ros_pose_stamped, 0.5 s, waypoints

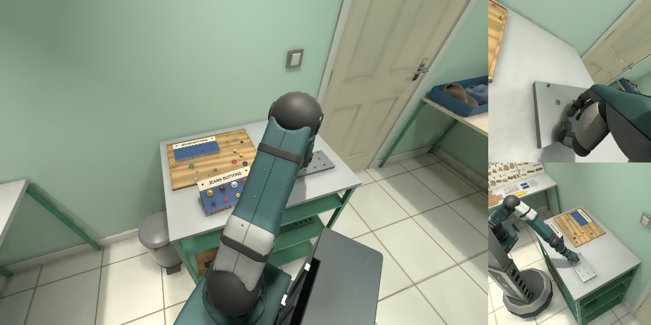R 97 -579 22, 0 0 -100, 4 -100 0, 3, tips 18 34 106, 18 60 108, 6 43 74. Base. Head -60 46. Camera -20 103 748, 35 -60 -72, -87 -50 0
pose: {position: {x: 0.0970, y: -0.5786, z: 0.0221}, orientation: {x: 1.000, y: 0.018, z: 0.000, w: 0.000}}
gripper: {position: 0.0030}
thumb: {thumb_x: 0.0176, thumb_y: 0.0338, thumb_z: 0.1063}
index: {index_x: 0.0185, index_y: 0.0604, index_z: 0.1081}
middle: {middle_x: 0.0064, middle_y: 0.0432, middle_z: 0.0741}
base: {forward: 0.0000, left: 0.0000, turn_left: 0.000}
head: {pan: -1.049, tilt: 0.800}

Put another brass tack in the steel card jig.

pose: {position: {x: 0.1626, y: -0.5891, z: 0.0495}, orientation: {x: 0.998, y: 0.059, z: 0.009, w: 0.001}}
gripper: {position: 0.0043}
thumb: {thumb_x: 0.0176, thumb_y: 0.0328, thumb_z: 0.1063}
index: {index_x: 0.0180, index_y: 0.0609, index_z: 0.1081}
middle: {middle_x: 0.0063, middle_y: 0.0433, middle_z: 0.0735}
